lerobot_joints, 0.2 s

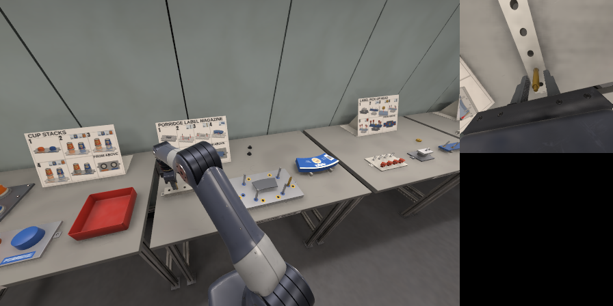R joints -28 59 50 0 71 -62, 597 283 923, 0 0 -100, -100 1 0, 32. Torso joints 516. Base. Head -14 39. Camera 25 133 1553, 75 -19 -63, -25 -97 0
{"j1.pos": -27.7, "j2.pos": 58.9, "j3.pos": 50.1, "j4.pos": -0.1, "j5.pos": 70.7, "j6.pos": -61.9, "grip.pos": 29, "t1.pos": 516.0, "forward.pos": 0.0, "left.pos": 0.0, "turn_left.pos": 0.0, "pan.pos": -14.3, "tilt.pos": 39.0}

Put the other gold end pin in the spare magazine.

{"j1.pos": -27.7, "j2.pos": 58.9, "j3.pos": 50.2, "j4.pos": -0.1, "j5.pos": 70.7, "j6.pos": -61.9, "grip.pos": 29, "t1.pos": 516.0, "forward.pos": 0.1, "left.pos": -0.3, "turn_left.pos": 0.0, "pan.pos": -14.3, "tilt.pos": 39.0}
